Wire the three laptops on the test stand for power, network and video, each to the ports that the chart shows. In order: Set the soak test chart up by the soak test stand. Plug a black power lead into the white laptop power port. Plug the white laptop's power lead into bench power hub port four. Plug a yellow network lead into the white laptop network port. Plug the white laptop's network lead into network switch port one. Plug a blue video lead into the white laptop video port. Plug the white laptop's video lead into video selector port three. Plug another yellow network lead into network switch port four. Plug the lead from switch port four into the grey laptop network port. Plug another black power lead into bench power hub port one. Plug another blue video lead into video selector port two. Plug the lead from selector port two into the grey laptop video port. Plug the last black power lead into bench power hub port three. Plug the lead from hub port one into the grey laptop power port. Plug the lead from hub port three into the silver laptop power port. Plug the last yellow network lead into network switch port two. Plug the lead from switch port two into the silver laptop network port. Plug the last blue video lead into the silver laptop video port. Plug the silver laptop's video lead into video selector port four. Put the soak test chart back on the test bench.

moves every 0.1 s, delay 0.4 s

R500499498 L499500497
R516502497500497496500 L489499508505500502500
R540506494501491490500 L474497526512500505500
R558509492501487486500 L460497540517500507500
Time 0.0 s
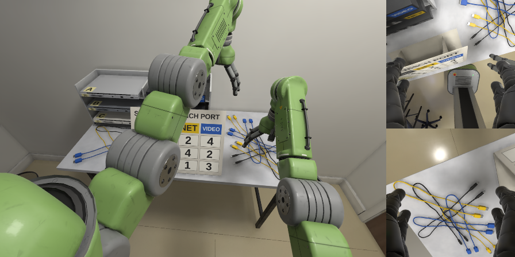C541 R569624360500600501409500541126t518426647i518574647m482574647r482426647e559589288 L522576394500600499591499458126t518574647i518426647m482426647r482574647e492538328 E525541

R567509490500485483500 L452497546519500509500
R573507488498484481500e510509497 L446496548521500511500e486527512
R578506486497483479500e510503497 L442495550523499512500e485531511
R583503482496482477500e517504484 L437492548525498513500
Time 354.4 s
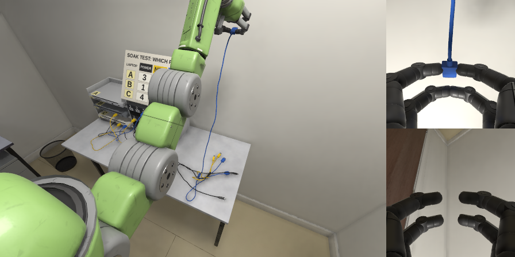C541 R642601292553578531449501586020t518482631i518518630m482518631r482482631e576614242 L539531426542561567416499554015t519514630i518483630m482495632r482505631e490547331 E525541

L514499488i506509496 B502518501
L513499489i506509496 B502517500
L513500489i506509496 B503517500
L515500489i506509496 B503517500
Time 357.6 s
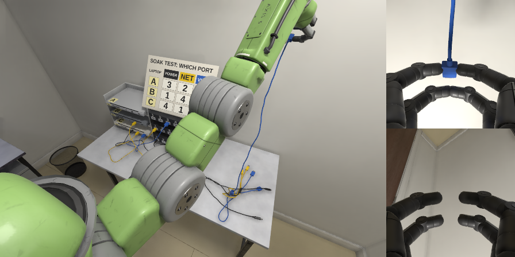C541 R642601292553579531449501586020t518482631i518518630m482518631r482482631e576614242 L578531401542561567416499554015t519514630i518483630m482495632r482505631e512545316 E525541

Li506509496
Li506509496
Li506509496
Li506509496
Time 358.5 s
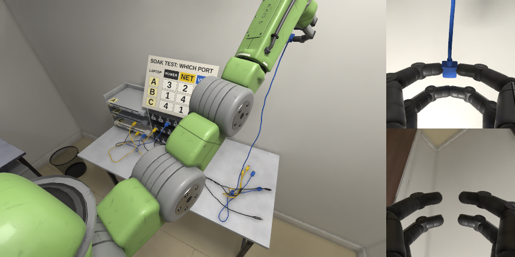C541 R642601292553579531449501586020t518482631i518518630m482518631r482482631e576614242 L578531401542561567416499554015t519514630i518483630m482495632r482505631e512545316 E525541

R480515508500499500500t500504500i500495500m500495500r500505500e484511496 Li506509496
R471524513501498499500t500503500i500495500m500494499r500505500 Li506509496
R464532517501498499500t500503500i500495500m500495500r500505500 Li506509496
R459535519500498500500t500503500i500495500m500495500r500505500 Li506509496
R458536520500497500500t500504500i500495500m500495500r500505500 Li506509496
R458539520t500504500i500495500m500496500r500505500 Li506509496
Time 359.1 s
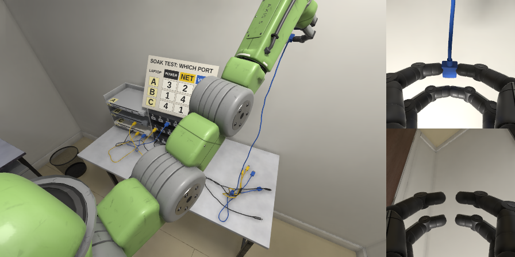C541 R638605294553579532448501586011t518487631i518514630m482513631r482486631e572617241 L578531401542561567416499554015t519514630i518483630m482495632r482505631e512545316 E525541

R459540519500498500500t500504500i500496500m500497500 Li506509496
R459540520501497500500t500501499i500498499m500496498r500503498 Li506509496
R459540521501497500500t500507495i500488493m500487492r500513492 Li506509496
R459539521501497500500t500514489i500479484m500478483r500522483 Li506509496
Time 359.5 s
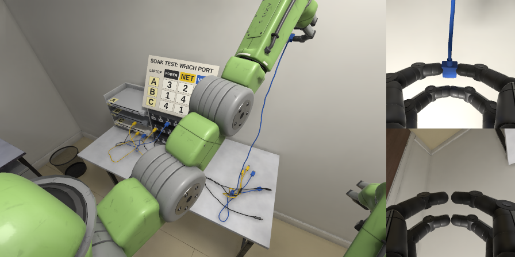C541 R624617301553578533446501584003t518490631i518509630m482508631r482491631e561627238 L578531401542561567416499554015t519514630i518483630m482495632r482505631e512545316 E525541

R458539521501497499500t500518486i500474478m500473477r500527477 Li506509496
R458539522501496499500 Li506509496
R458539522500493500500i500475479 Li506509496
R457540519500490501500 Li506509496
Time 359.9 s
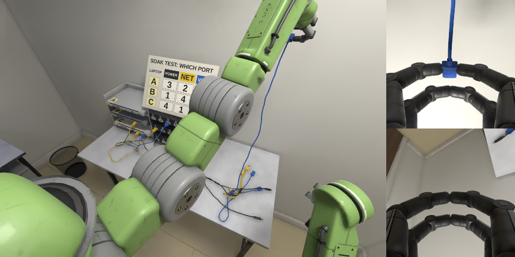C541 R605637311553577536443501582000t518493630i518505630m482505631r482494631e553636231 L578531401542561567416499554015t519514630i518483630m482495632r482505631e512545316 E525541

R456540516501485501500 Li506509496
R454540514501482500500 Li506509496
R453540513500480500500 Li506509496
R454540512500479501500 Li506509496
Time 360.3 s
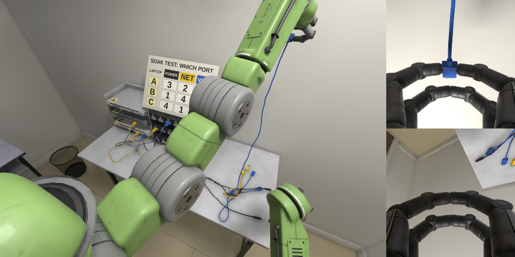C541 R587654321552576539438501579000t518495629i518504630m482505630r482495630e549640227 L579531401542561567416499554015t519514630i518483630m482495632r482505631e512545316 E525541

R456538512501479501500 Li506509496
R459535512501481501500 Li506509496
R466529510500484501500 Li506509496
R476521507500488501500 Li506509496
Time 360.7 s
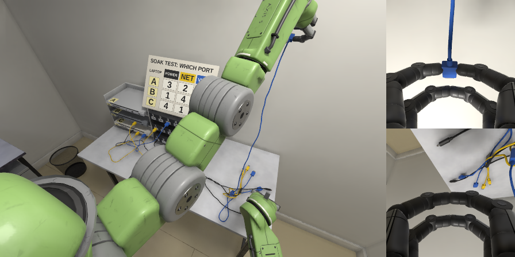C541 R570669327543576549424502565000t518495629i518504630m482505630r482495630e548643222 L578531401542561567416499554015t519514630i518483630m482495632r482505631e512545316 E525541

R486511503501493501500 Li506509496
R494504500 Li506509496
R499500499500499501500 Li506509496
Li506509496
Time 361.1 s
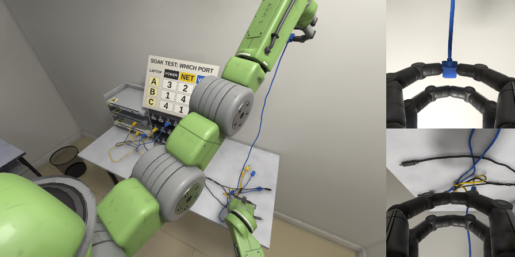C541 R550687333526576559408502539000t518495629i518504630m482505630r482495630e548645221 L579531401542561567416499554015t519514630i518483630m482495632r482505631e512545316 E525541

Li506509496
R499500500t500514489i500478482m500477481r500523481 L498499497i506509496
R498500500501500499500t500502497i500493493m500492492r500508492 L496499493500499500500i506509496
R498500499502500499500t500488501i500511500m500511499r500489499 L494498486500498500500i506509496
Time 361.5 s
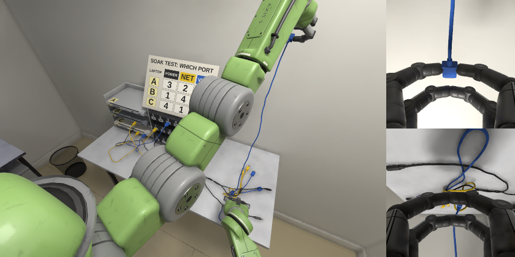C541 R547690334522576561406501533000t518495629i518504630m482505630r482495630e548646220 L579531401542561567416499554015t519514630i518483630m482495632r482505631e512545316 E525541

R497501498503500499500t500483501i500519501m500518501r500482501 L491498478500498500500i506509496
R497502498504500498500 L489497472500497500500t500494497i506510495m500513492r500488493
R496502499505500498500 L488497469500496500500t500492496i505512494m500515490r500486491
R496502499505500498500t500498501 L486497468499496500500t500491495i505514493m500517489r500484490
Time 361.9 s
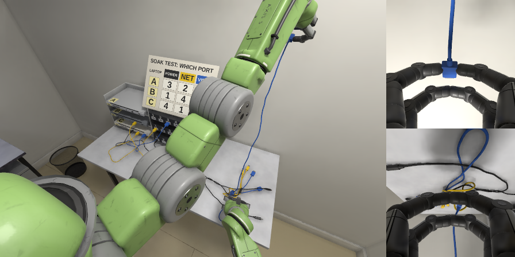C541 R547690334522576561406500533000t518495629i518504630m482505630r482495630e548646221 L578531401542561567416499554015t519514630i518483630m482495632r482505631e512546316 E525541

R497503499505500499500t500499500 L485497468499496501500t499490494i505516491m500518487r500482488
R497503499505500499500 L485496469499496501500t499489493i505518490m500520485r500481486
R496502499505500498500 L486497469499496501500t500488492i505520488m500522483r500479484
R496502499505500498500 L486497469499496500500t501488493i505520489m500522484
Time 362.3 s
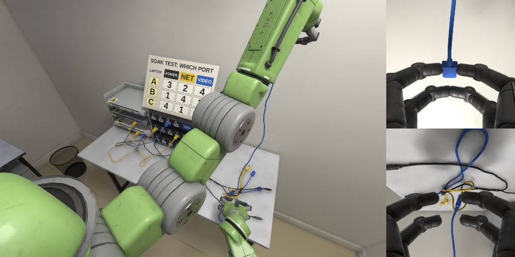C541 R546691334523572565406501533028t518478630i518522630m482521631r482478630e548646219 L574530390540560569414499550014t519513630i518483630m482495632r482505631e514553312 E525541

R497503499505500498500 L487496469499497500500i505520489
R497503498505500498500 L487496468499497501500i505520489
R497502498505500498500 L487496468499496501500i505520489
R497502498505500498500 L486497469499496500500t500488492i505520489
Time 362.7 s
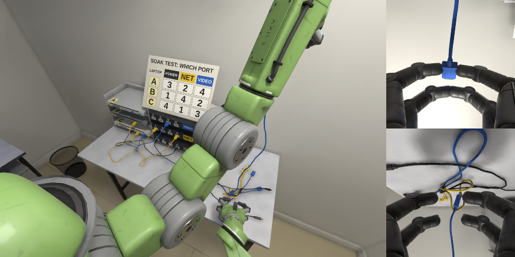C541 R544692334525567570406501533030t518477630i518523630m482522631r482477630e549647216 L568529377536561571411499546014t517513629i518483630m482495631r482505631e514557306 E525541

R497503498505500498500 L486497469500496500500i505520489
R497503499505500499500 L486496470500496501500i505519489
R497502499504500499500 L487496472499496501500i505520488e491494478
R497502498504500499500e500501499 L489497476499497500500i505520488e489494481
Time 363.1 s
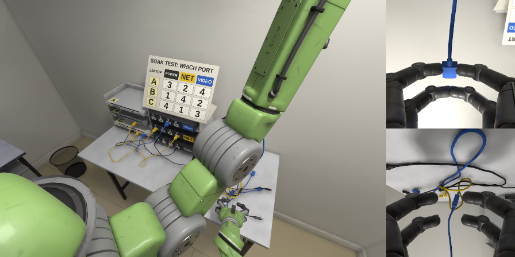C541 R544693334527561574406501533031t518477630i518523630m482522631r482477630e550647215 L563528366533561572409499542014t518513630i518483630m482495631r482505631e514559298 E525541

R497500499503500499500e501501499 L491498483499498500500i505520489e492496486
Re500501500 L494498490i505519489e496497493
R499500500 Lt500489493i505517490m500519486r500481487e498497497
Lt500493496i506511494m500514491r500487492
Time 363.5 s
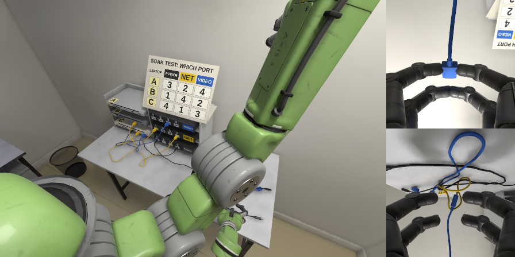C541 R543694334528556578406501533031t518477630i518523630m482522631r482477630e550648213 L558526354529560574407500537014t518513630i518483630m482495631r482505631e512560290 E525541

Lt500495497i506509496m500511493r500489494
Li506509496
Li506509496m500512493
Li506509496r500489493
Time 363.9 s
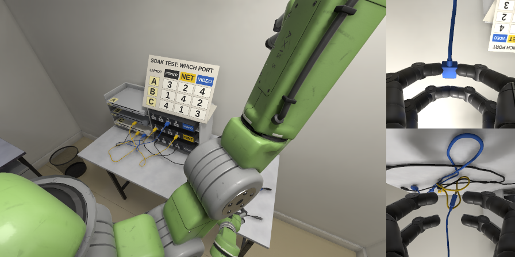C541 R542694334529553580406501533031t518477630i518523630m482522631r482477630e551648213 L555525348528561574406500535014t518513630i518483630m482495631r482505631e510558286 E525541

Li506509496
L499500499i506509496
Li506509496
Li506509496
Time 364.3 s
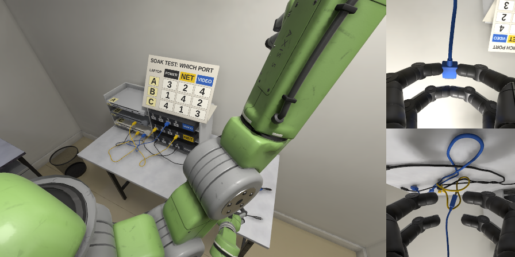C541 R542694334529553580406501533031t518477630i518523630m482522631r482477630e550648213 L555525348527561574406500535015t518514630i518483630m482495632r482505631e510558286 E525541

Li506509496
Li506509496
Li506509496
Li506509496
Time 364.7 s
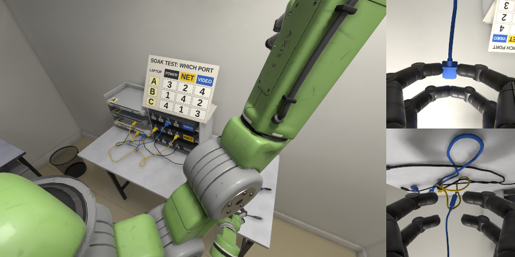C541 R542694334529553580406501533031t518477630i518523630m482522631r482477630e550648213 L555526348527561574406500535015t518514630i518483630m482495632r482505631e510558286 E525541

Li506509496
Li506509496
Li506509496
R500500500t500502500i500499500m500498500r500501500 Li506509496
R500502503501499500500t500504499i500495498m500494498r500505498 Li506509496
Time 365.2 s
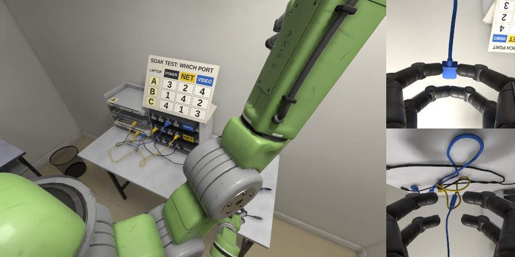C541 R542694334529553580406501533031t518477630i518523630m482522631r482477630e550648213 L555526348527561574406500535015t518514630i518483630m482495632r482505631e510558286 E525541

R500505507501498500500t500501500i500499500m500499500r500501500 Li506509496
R501509511500497499500t500503499i500495498m500495498r500505498 Li506509496
R501511513500497499500t500500501i500501501m500502501r500499501 Li506509496
R501510514500497500500i500501501 Li506509496
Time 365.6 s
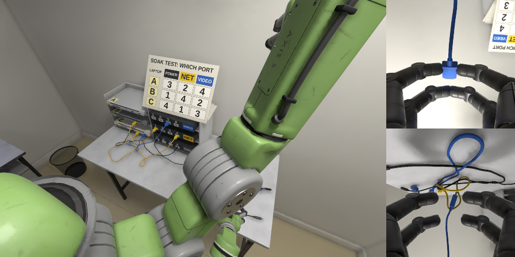C541 R542694335529553580406501533029t518478630i518523630m482521631r482478630e550648213 L555526348527561574406500535015t518514630i518483630m482495632r482505631e510558286 E525541

R501510514500496500500 Li506509496
R501509513500496500500t500499500 Li506509496
R501507512 Li506509496
R502504510500499500500 Li506509496
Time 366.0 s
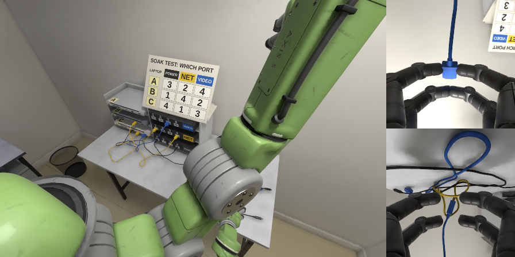C541 R543698340526552581405501530024t518480630i518520630m482519630r482480630e549649216 L555526348527561574406500535015t518514630i518483630m482495632r482505631e510558286 E525541

R502501509 Li506509496
R501500508 Li506509496
R501500508 Li506509496
R502500508 Li506509496
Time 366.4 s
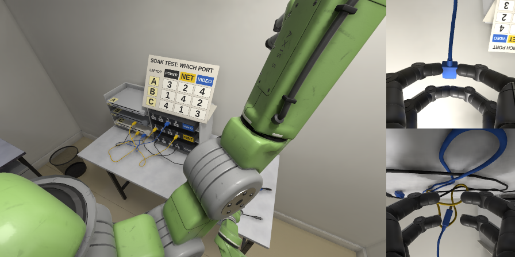C541 R544702345523552582403501526026t518479631i518521630m482521631r482479630e548649221 L555526348527561574406500535015t518514630i518483630m482495632r482505631e510558286 E525541

R502499507 Li506509496
R501500505 Li506509496
R501499503 Li506509496
Li506509496
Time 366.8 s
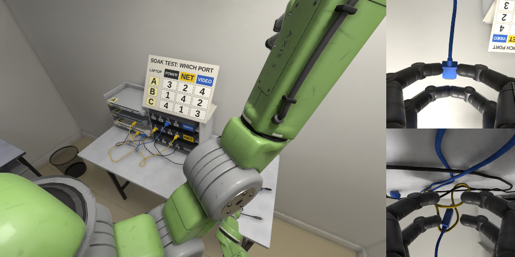C541 R544702349522552582403501525026t518479631i518521630m482521631r482479630e547649225 L555526348527561574406500535015t518514630i518483630m482495632r482505631e510558285 E525541

Li506509496
Li506509496
Li506509496
Li506509496
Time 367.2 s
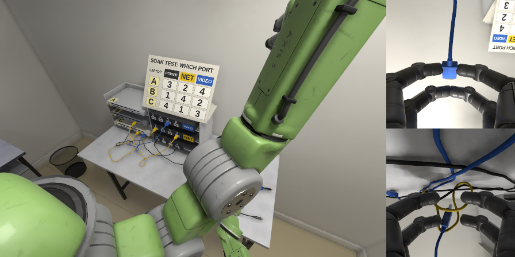C541 R546702352522552582403501525026t518479631i518521630m482521631r482479630e547648227 L555526348527561574406500535015t518514630i518483630m482495632r482505631e510558285 E525541

Li506509496
Li506509496
Li506509496
Li506509496
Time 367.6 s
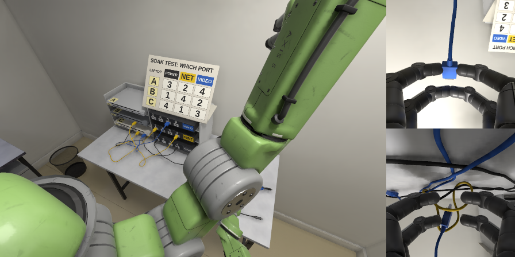C541 R546702352522552582403501525026t518479631i518521630m482521631r482479630e547648227 L555526348527561574406500535015t518514630i518483630m482495632r482505631e510558285 E525541

Li506509496
Li506509496
Li506509496
Li506509496
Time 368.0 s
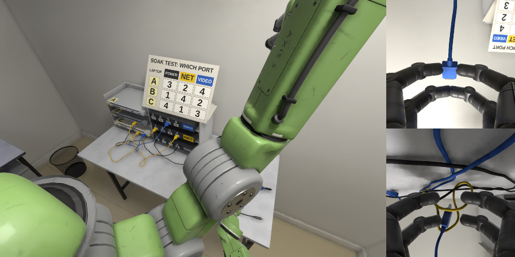C541 R546702352522552582403501525026t518479631i518521630m482521631r482479630e547648227 L555526348527561574406500535015t518514630i518483630m482495632r482505631e510558285 E525541

Li506509496
Li506509496
Li506509496
Li506509496
Li506509496
Li506509496
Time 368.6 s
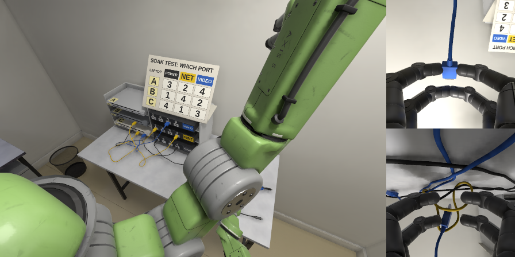C541 R546702352522552582403501525026t518479631i518521630m482521631r482479630e547648227 L555526348527561574406500535015t518514630i518483630m482495632r482505631e510558285 E525541

Li506509496
Li506509496
Li506509496
Li506509496
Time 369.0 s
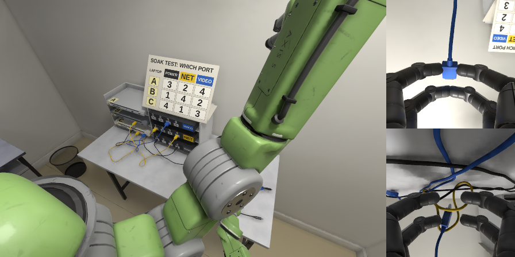C541 R546702352522552582403501525026t518479631i518521630m482521631r482479630e547648227 L555526348527561574406500535015t518514630i518483630m482495632r482505631e510558285 E525541

Li506509496
Li506509496
Li506509496
Li506509496
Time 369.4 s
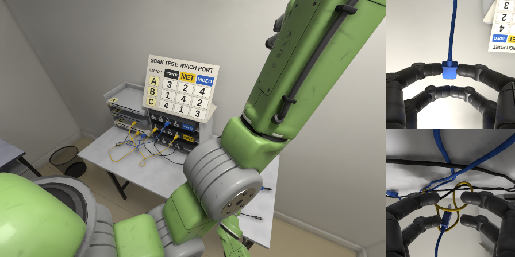C541 R546702352522552582403501525026t518479631i518521630m482521631r482479630e547648227 L555526348527561574406500535015t518514630i518483630m482495632r482505631e510558285 E525541

Li506509496
Li506509496
Li506509495
Li506509495
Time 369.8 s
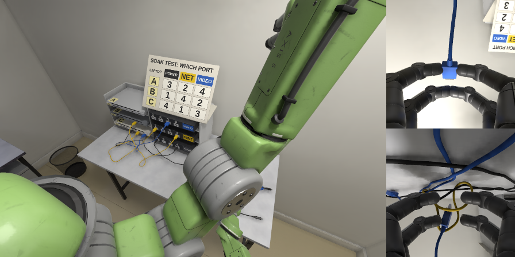C541 R546702352522552582403501525026t518479631i518521630m482521631r482479630e547648227 L555526348527561574406500535015t518514630i518483630m482495632r482505631e510558285 E525541

Li506509496
Li506509496
Li506509496
Li506509496
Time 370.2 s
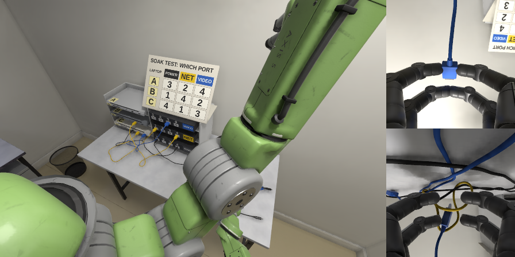C541 R546702352522552582403501525026t518479631i518521630m482521631r482479630e547648227 L555526348527561574406500535015t518514630i518483630m482495632r482505631e510558285 E525541

Li506509496
Li506509496
R499499499499500500500 Li506509496
R500499499497499501500 Li506509496
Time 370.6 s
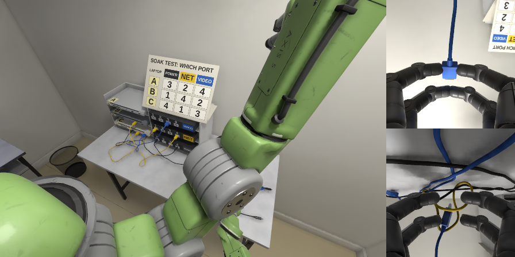C541 R546702352522552582403501525026t518479631i518521630m482521631r482479630e547648227 L555526348527561574406500535015t518514630i518483630m482495632r482505631e510558285 E525541

R500498499495498502500 Li506509496
R500497498491497502500 Li506509496
R499497497488497503500 Li506509496
R499497498487496503500 Li506509496
R500498499487496503500 Li506509496
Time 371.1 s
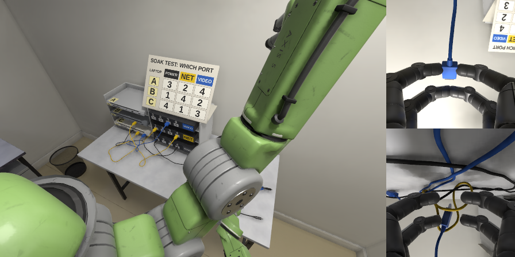C541 R545702352521554581403501525026t518479631i518521630m482521631r482479630e547648228 L555526348527561574406500535015t518514630i518483630m482495632r482505631e510558285 E525541

R500498499486497503500 Li506509496
R500497499486498503500 Li506509496
R499497499486498502500 Li506509496
R500497498487498502500 Li506509496
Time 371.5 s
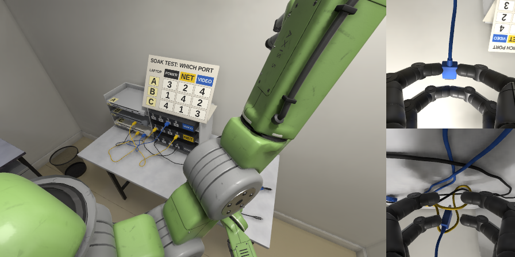C541 R545702351516565574402501521026t518479631i518521630m482521631r482479630e547647230 L555526348527561574406500535015t518514630i518483630m482495632r482505631e510558286 E525541

R500497498490498502500 Li506509496
R500498499493499501500 Li506509496
Li506509496
Li506509496
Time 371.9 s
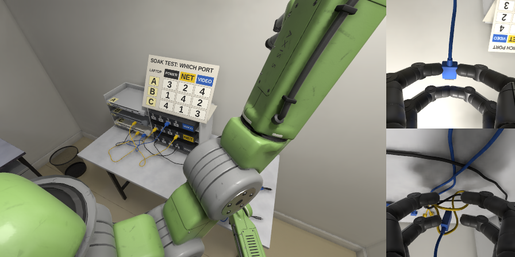C541 R545702350510579561401500517026t518479631i518521630m482521631r482479630e547644237 L555526348527561574406500535015t518514630i518483630m482495632r482505631e510558285 E525541

Li506509496
R499499499 Li506509496
Li506509496
Li506509496
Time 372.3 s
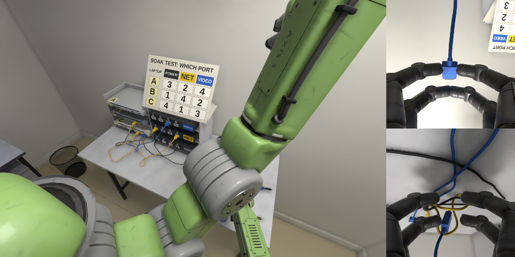C541 R545701349507586550401500514026t518479631i518521630m482521631r482479630e547642241 L555526347527561574406500535015t518514630i518483630m482495632r482505631e510558285 E525541

Li506509496
Lt500494497i506509496
Li506509496
Li506509496
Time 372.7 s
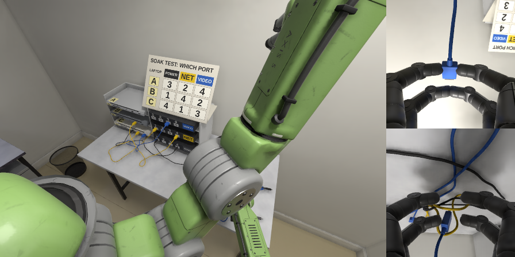C541 R545701349508586550401500514026t518479631i518521630m482521631r482479630e547642241 L555526347527561574406500535015t518514630i518483630m482495632r482505631e510558285 E525541

Li506509496
Li506509496
L499503498i505509496
L498508498i505509496
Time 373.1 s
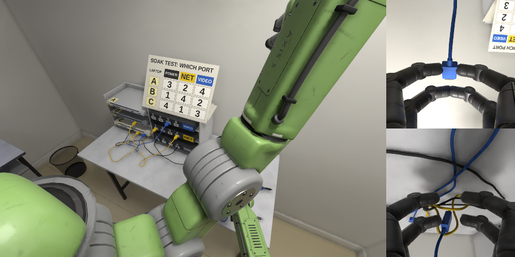C541 R545701349508586550401500514026t518479631i518521630m482521631r482479630e547642241 L555526348527561574406500535015t518514630i518483630m482495632r482505631e510558285 E525541

L498510498i505509496
L498509499i505509496
L499505499i505509496
Li505509496
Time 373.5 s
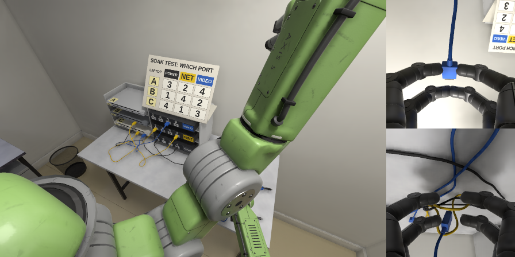C541 R545701349508586550401500514026t518479631i518521630m482521631r482479630e547642241 L555526347527561574406500535015t518514630i518483630m482495632r482505631e509559285 E525541

R500499501 Li505509496
R502499502 Li505509496
R502499503 Li505509496
R502499504 Li505509496
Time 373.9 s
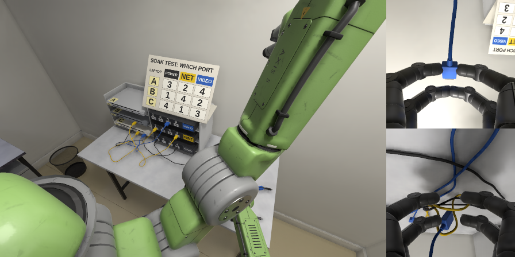C541 R545701349508586550401500514026t518479631i518521630m482521631r482479630e547642241 L555530347528561574406500535015t518514630i518483630m482495632r482505631e509563285 E525541

R501499504 Li505509496
R501499503 Li505509496
R501499502 Li505509496
Li505509496
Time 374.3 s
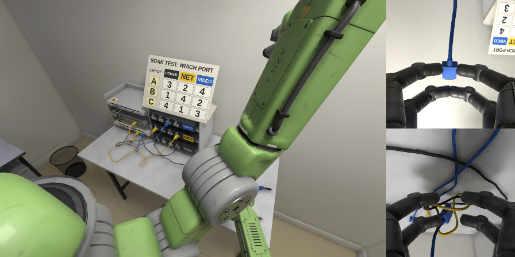C541 R546701350507586550401500514026t518479631i518521630m482521631r482479630e547642242 L555530347527561574406500535015t518514630i518483630m482495632r482505631e509562285 E525541

Li505509496
Li505509496
Li505509496
Li505509496
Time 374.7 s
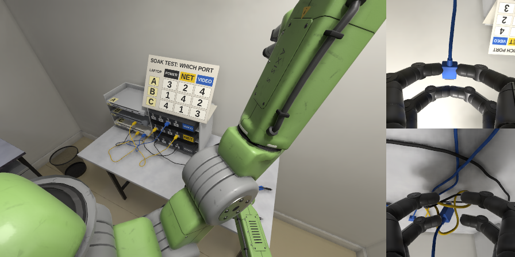C541 R547701352508586550401500514026t518479631i518521630m482521631r482479630e547641244 L555530347527561574406500535015t518514630i518483630m482495632r482505631e509562285 E525541

L499500499i505509496
L499500500i505509496
Li505509496
Li505509496
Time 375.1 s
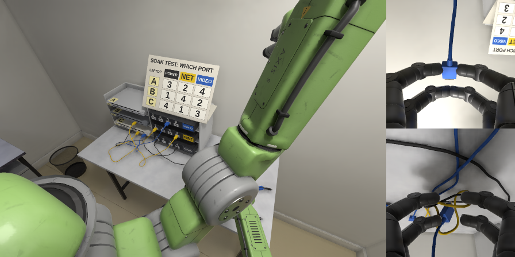C541 R547701352508586550401500514026t518479631i518521630m482521631r482479630e547641244 L555530347527561574406500535015t518514630i518483630m482495632r482505631e509562285 E525541

Li505509496
Li505509496
Li505509496
Li505509496
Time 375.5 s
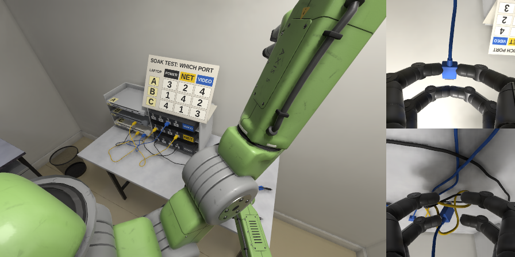C541 R547701352508586550401500514026t518479631i518521630m482521631r482479630e547641244 L555530348527561574406500535015t518514630i518483630m482495632r482505631e509563285 E525541

Li505509496
Li505509496
Li505509496
Li505509496
L499499499500499500500i505509496
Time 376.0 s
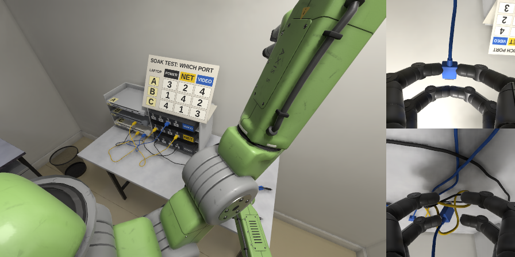C541 R547701352508586550401500514026t518479631i518521630m482521631r482479630e547641244 L555530348527561574406500535015t518514630i518483630m482495632r482505631e509563285 E525541

L496499498500497500500i505509496
L492498496500495500500i505509496
L487497495500491500500i505509496
L483497494500488501500i505509496
L481496495501486500500i505509496
